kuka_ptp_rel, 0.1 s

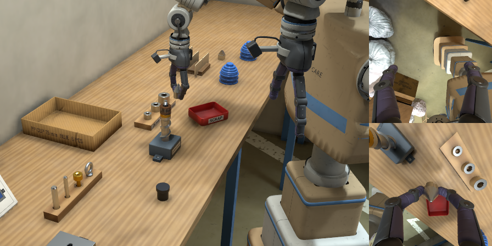R joints 125 25 -126 101 -64 25 -123, 408 -240 132, 0 0 -100, 27 -96 0, 23, tips 0 -19 146, 0 20 146. L joints -11 146 50 114 -82 59 -119, 279 299 345, 0 0 -100, 0 -100 0, 126, tips 0 75 146, 0 -74 147. Torso joints 497. Base. Camera 596 1052 753, -14 -86 -49, -99 15 3

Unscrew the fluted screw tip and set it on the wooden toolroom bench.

R: PTP_REL {A1 -3.34, A2 0.05, A3 -0.36, A4 -0.23, A5 1.28, A6 -3.06, A7 2.72}
R: GRIP(8.0)
